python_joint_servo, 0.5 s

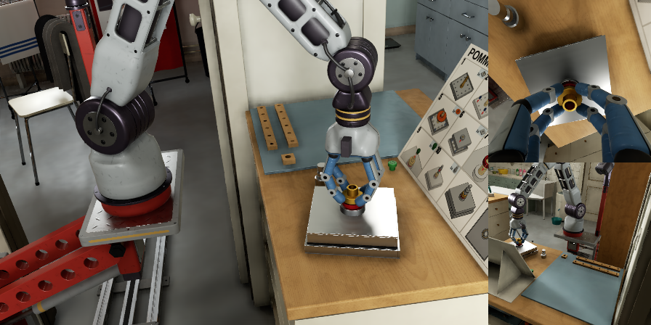R joints 23 24 115 0 41 7, 731 -194 85, -1 0 -100, 87 -50 0, 16, tips 19 -16 146, 18 16 146, -18 17 146, -18 -16 147. Torso joints 403. Base. Camera 519 -952 600, 2 87 -48, 99 -8 -11
arm.servo_j([0.406, 0.424, 2.000, -0.008, 0.722, 0.125])
arm.gripper.move(0.016)
arm.move_thumb(0.019, -0.016, 0.146)
arm.move_index(0.018, 0.016, 0.146)
arm.move_middle(-0.018, 0.017, 0.146)
arm.move_ring(-0.018, -0.016, 0.147)
torso.move(0.403)
base.move(0.000, 0.000, 0.000)

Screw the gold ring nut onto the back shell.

arm.servo_j([0.404, 0.428, 1.996, -0.013, 0.722, 1.248])
arm.gripper.move(0.001)
arm.move_thumb(0.018, -0.007, 0.143)
arm.move_index(0.019, 0.003, 0.141)
arm.move_middle(-0.017, 0.005, 0.142)
arm.move_ring(-0.017, -0.002, 0.142)
